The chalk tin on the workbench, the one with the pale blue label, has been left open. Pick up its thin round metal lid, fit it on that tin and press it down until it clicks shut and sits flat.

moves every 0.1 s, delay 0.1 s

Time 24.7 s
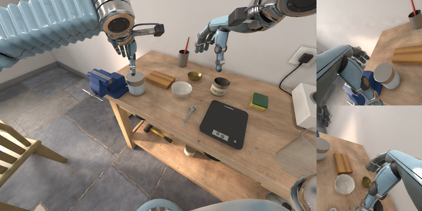C546 R540544344501600500478500597108t516523626i525655627m507655627r489656622l472656603e614515272 L473555354501600496522496402108t516474628i526331621m506328625r488334620l472345604e413522287

hold
Lt500504499
Lt500504499
hold
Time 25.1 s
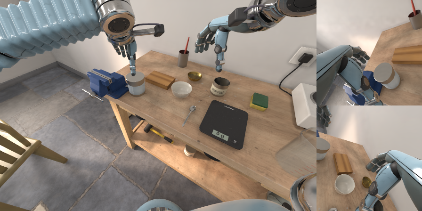C546 R540544344501600500478500597108t516523626i525655627m507655627r489656622l472656603e614515272 L473556354501600496522496402108t516475628i526331621m506328625r488334620l472345604e413522287

Lt499504499
hold
hold
hold
Lt500504499
Lt500504499
hold
Lt500504499
hold
hold
hold
Lt499504499
Lt499504499
hold
Lt500504499
hold
hold
hold
Lt499504499
Lt499504499
hold
Lt500504499
hold
hold
hold
Lt499504499
Lt499504499
hold
Lt500504499
hold
hold
hold
Lt499504499
Lt499504499
hold
Lt500504499
hold
Lt500504499
hold
hold
hold
Lt499504499
Lt499504499
hold
Lt500504499
hold
hold
hold
Lt499504499
Lt499504499
hold
Lt500504499
hold
Lt500504499
hold
hold
hold
Lt500504499
Lt500504499
hold
Lt499504499
hold
hold
hold
Lt500504499
Lt500504499
hold
Lt500504499
hold
hold
hold
Lt499504499
Lt499504499
hold
Lt500504499
hold
hold
hold
Lt499504499
Lt499504499
hold
Lt500504499
hold
hold
hold
Lt499504499
Lt499504499
hold
Lt500504499
hold
hold
hold
Lt499504499
Lt499504499
hold
Lt500504499
hold
hold
hold
Lt499504499
Lt499504499
hold
Lt500504499
hold
hold
hold
Lt499504499
Lt499504499
hold
Lt500504499
hold
Lt500504499
hold
hold
hold
Lt499504499
Lt499504499
hold
Lt500504499
hold
hold
hold
Lt499504499
Lt499504499
hold
Lt500504499
hold
Lt500504499
hold
hold
hold
Lt500504499
Lt500504499
hold
Lt499504499
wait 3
Lt500504499
Lt500504499
hold
Lt500504499
done
